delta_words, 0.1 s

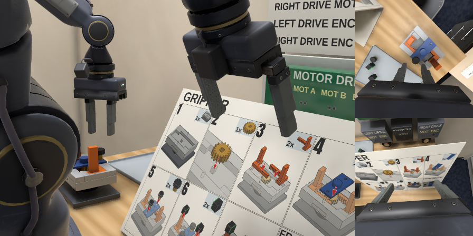R 94 108 495, 33 91 26, 61 0 -79, 110. L -174 229 884, 0 100 -1, -95 0 32, 38. Base. Camera 379, 0 22 98, 100 -1 0

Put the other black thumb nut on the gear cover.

R right 0 L right 14 up 8 near 1 ccw 10 B500500500
